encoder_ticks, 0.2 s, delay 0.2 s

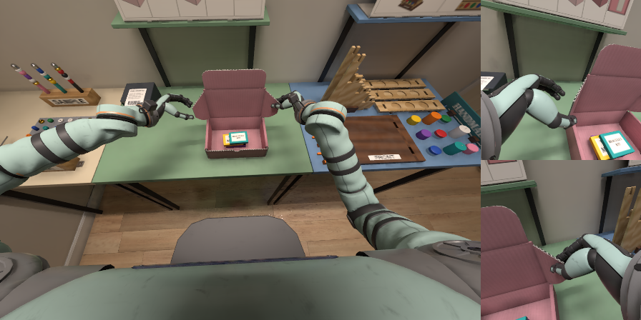R joints 23 25 -13 124 38 -85 109, 526 -138 156, 41 67 -62, 85 -52 0, 0, tips 14 32 104, 18 41 105, 3 40 105. L joints 43 69 -48 121 44 -37 119, 511 142 156, 16 -79 -59, -98 -20 0, 44, tips 13 -11 104, 18 -67 105, 4 -68 105. Torso joints 241. Base. Camera 126 -3 546, 45 -3 -89, -4 -100 1
2313,2329,1895,3460,2485,1087,3286,0,14,32,104,18,41,105,3,40,105,2540,2835,1504,3421,2545,1626,3400,44,13,-11,104,18,-67,105,4,-68,105,241,0,0,2048

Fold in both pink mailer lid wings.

2313,2328,1892,3458,2484,1088,3286,0,17,68,82,14,15,89,5,29,98,2746,2840,1284,3250,2783,1852,3093,44,12,-11,104,18,-67,105,3,-68,106,241,0,0,2048
